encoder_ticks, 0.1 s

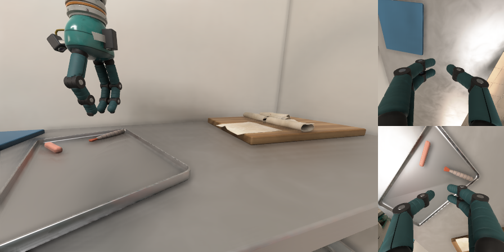R joints 142 32 -103 77 122 -76 90, 518 49 935, 0 0 -100, 92 -40 0, 24, tips 0 -21 146, 12 20 147, -12 20 147. L joints 121 107 -78 119 104 -88 44, 442 368 982, 17 1 -99, -98 -7 -17, 21, tips 0 20 145, 12 -19 146, -12 -19 146. Torso joints 380. Base. Head -18 12. Camera 184 -29 957, 93 -30 -21, -31 -95 0
3663,2409,879,2926,3436,1179,3073,24,0,-21,146,12,20,147,-12,20,147,3428,3268,1156,3407,3231,1049,2547,21,0,20,145,12,-19,146,-12,-19,146,380,0,0,2048,1844,2184

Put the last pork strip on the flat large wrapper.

3665,2337,865,2859,3458,1190,3168,24,0,-22,146,12,20,146,-12,21,147,3429,3267,1157,3408,3231,1048,2548,21,0,20,145,12,-19,147,-12,-19,146,380,0,0,2048,1844,2184
